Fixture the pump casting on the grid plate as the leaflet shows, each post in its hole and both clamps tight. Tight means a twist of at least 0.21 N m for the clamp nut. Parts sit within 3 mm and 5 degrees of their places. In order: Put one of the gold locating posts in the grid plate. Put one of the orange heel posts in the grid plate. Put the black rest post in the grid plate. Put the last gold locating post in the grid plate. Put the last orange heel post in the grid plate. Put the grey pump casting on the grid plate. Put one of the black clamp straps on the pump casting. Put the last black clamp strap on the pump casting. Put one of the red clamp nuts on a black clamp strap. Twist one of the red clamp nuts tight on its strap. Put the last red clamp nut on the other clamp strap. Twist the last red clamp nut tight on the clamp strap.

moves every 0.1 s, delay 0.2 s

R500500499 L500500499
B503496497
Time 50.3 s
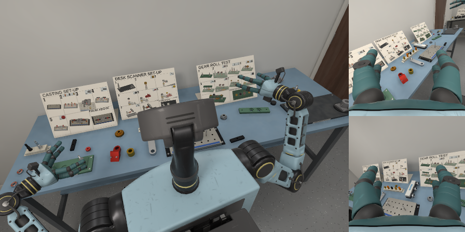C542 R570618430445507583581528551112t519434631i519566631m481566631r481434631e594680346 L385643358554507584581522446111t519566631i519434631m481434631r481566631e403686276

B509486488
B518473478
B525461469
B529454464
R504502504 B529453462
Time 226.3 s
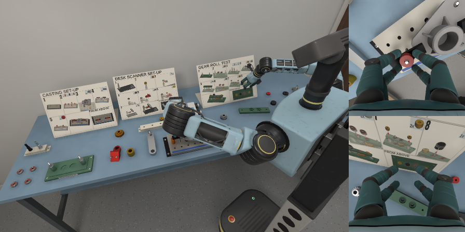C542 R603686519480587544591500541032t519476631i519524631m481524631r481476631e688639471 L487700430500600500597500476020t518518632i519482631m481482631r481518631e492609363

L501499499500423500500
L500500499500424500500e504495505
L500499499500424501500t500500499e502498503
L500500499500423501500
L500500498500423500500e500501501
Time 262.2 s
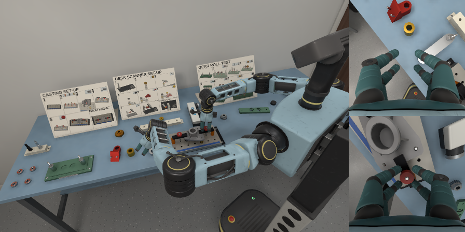C542 R526700439500600501514500599020t518482631i519518631m481518631r481482631e600644460 L442690401455586522545500589030t518523631i519477631m481477632r481523631e492621319

R502499500500424500500
R501499500500424500500
R501500499500424500500
R501500500501423500500
R502499500501427500500e498499499
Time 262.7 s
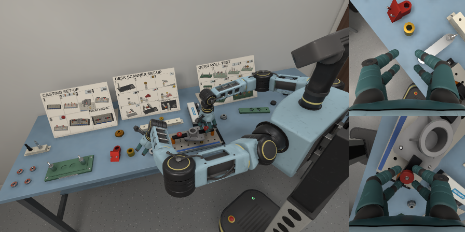C542 R526700439500600500430500571020t518482631i519518631m481518631r481482631e600641460 L442690401455586522545500589030t518523631i519477631m481477632r481523631e492621319

R502499500500446500500
hold
hold
hold
hold
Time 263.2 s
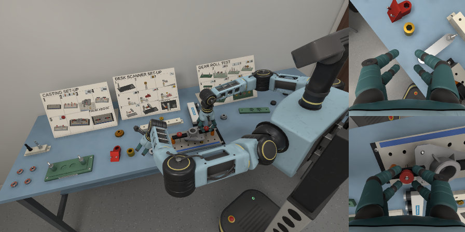C542 R526700439499600500400499494020t518482631i519518631m481518631r481482631e600640461 L442690401455586522545500589030t518523631i519477631m481477632r481523631e492621319

R502499499500499500500
hold
hold
R501500500500501500500t500505500i500495500m500495500r500505500
R501500500500502500500
R501500499500503500500t500505500i500495500m500495500r500505500
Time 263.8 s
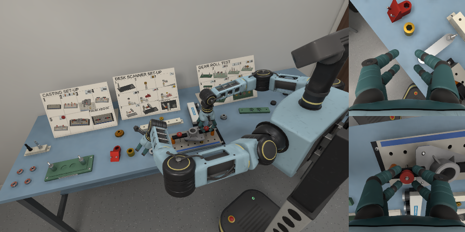C542 R526699439499600500401499490020t518482631i519518631m481518631r481482631e600640461 L442690401455586522545500589030t518523631i519477631m481477632r481523631e492621319

R502500499t500505500i500495500m500495500r500505500
R502500499500503500500t500505500i500495500m500495500r500505500
Rt500505500i500495500m500495500r500501500
R502499500500503500500t500506500i500499500m500494500
R501499500500506500500m500493499
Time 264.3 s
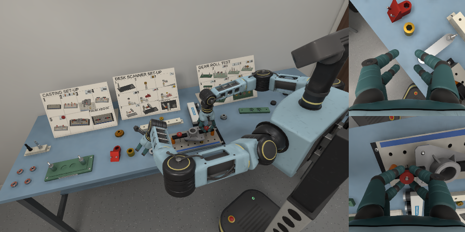C542 R526700439500600500400500493006t519489631i519511631m481512631r481488632e600640461 L442690401455586522545500589030t518523631i519477631m481477632r481523631e492621319

R502499500500525500500t500505498i500492497m500492497r500507497
R502500500500546500500t500513493i500478490m500479489r500521490
R502500500500564500500t500521487i500468480m500468479r500532481
R502499500500572501500t499523485i500466476m500465475r500534477
R502499499500575501500t499521487r500531479
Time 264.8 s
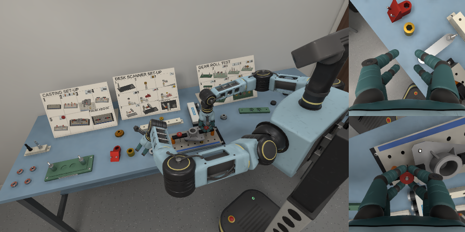C542 R526700439500600500401500514000t519493631i519508631m481509632r481490631e600641460 L442690401455586522545500589030t518523631i519477631m481477632r481523631e492621319

R502498498500576501500t498516490m500469478
R502498498500576500500i500468477
R502498498500577500500e499509496
R502498498500577501500
R501498498500577501500
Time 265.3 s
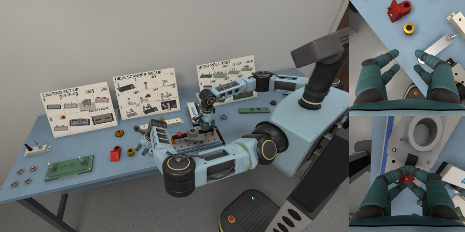C542 R526700439500600500448500586000t520500627i519506631m481505630r481494629e600642460 L442690401455586522545500589030t518523631i519477631m481477632r481523631e492621319

R501498499500577501500
R501498499500576501500
R501498499500576501500
R501498499500576501500i500467476
R501498499499577501500
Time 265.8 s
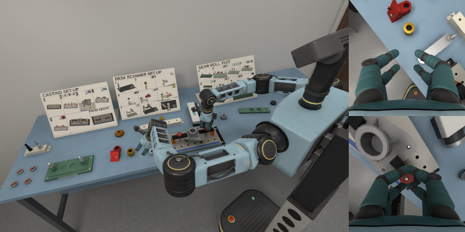C542 R527700439500600501556500583000t520500627i519507631m481505630r481494629e601645460 L442690401455586522545500589030t518523631i519477631m481477632r481523631e492621319

R501498499499577501500
R501498500499577500500
R501498500500577500500e498510494
R501498500500577500500
R501498500500576501500
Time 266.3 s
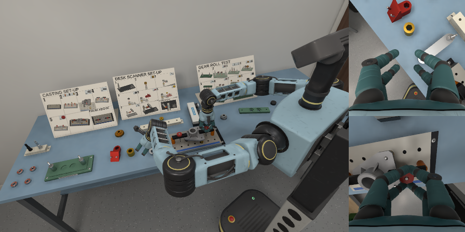C542 R527700439499600500600501495000t521500627i519508632m481505630r481494629e601648459 L442690401455586522545500589030t518523631i519477631m481477632r481523631e492621319

R501498500500576501500
R501498500500576501500
R502498500500577500500
R502498500499577500500
R502498500499577501500
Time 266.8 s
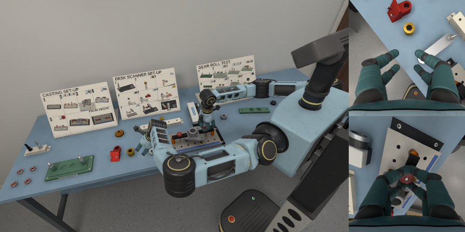C542 R526700439500600501548501412000t521501627i519508632m481505630r481494629e601652457 L442690401455586522545500589030t518523631i519477631m481477632r481523631e492621319

R502498500500576501500i500465475e499512491
R502498499500576501500
R502498499500573501500
R502499499500554501500
hold
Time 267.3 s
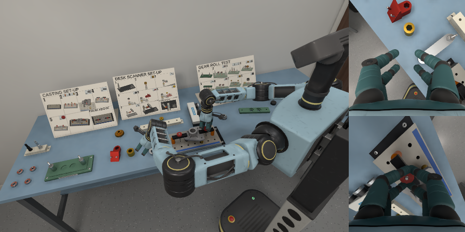C542 R526700439500600500449500414000t520502626i519509632m481505630r481494630e601656455 L442690401455586522545500589030t518523631i519477631m481477632r481523631e492620319

hold
hold
hold
hold
Rt499513492m500470478
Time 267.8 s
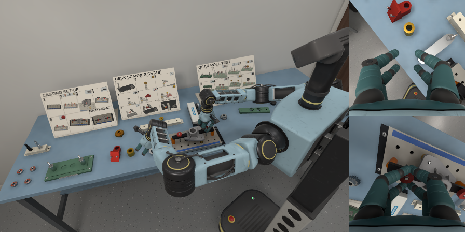C542 R526700439500600500415500447000t520502626i519509632m481505630r481494630e601658453 L442690401455586522545500589030t518523631i519477631m481477632r481523631e492620319

Rt499506496i500474483m500479486r500521487
R502498499501498500500t499492502i500493494m500497496r500503497
R502498499501497500500t499482505i500507499m500511501r500490501
R502498499500496500500t499481505i500511500m500514501r500488501
R503498499500491500500t499483504i500512501m500514502r500487502
R503499500500473500500t499490502r500490502
R502500500500453500500t499498500i500502500m500502500r500497500
